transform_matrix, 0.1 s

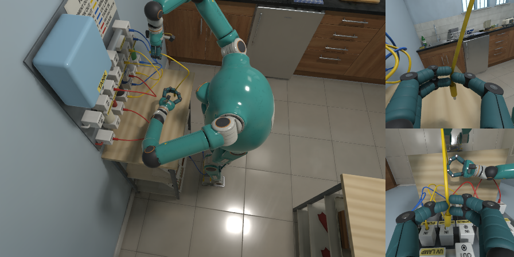R 388 -88 1257, 4 0 -100, 1 100 0, 0, tips 0 -11 130, 12 6 132, -12 6 131. L 329 -99 984, -21 -97 -8, -94 23 -27, 0, tips 0 11 130, 12 -5 131, -12 -5 132. Base. Camera 94 749 2109, 7 -48 -88, -99 -15 0
right matrix: -0.999 0.005 0.036 0.388 0.005 1.000 0.002 -0.088 -0.036 0.002 -0.999 1.257; gripper: 0.000; thumb: 0.000 -0.011 0.130; index: 0.012 0.006 0.132; middle: -0.012 0.006 0.131
left matrix: -0.277 -0.937 -0.214 0.329 -0.019 0.228 -0.973 -0.099 0.961 -0.266 -0.081 0.984; gripper: 0.000; thumb: 0.000 0.011 0.130; index: 0.012 -0.005 0.131; middle: -0.012 -0.005 0.132
base: 0.000 0.000 0.000

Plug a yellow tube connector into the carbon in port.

right thumb: 0.000 -0.004 0.126; index: 0.012 0.000 0.128; middle: -0.012 0.001 0.128
left thumb: 0.000 0.004 0.126; index: 0.012 0.000 0.128; middle: -0.012 0.002 0.128
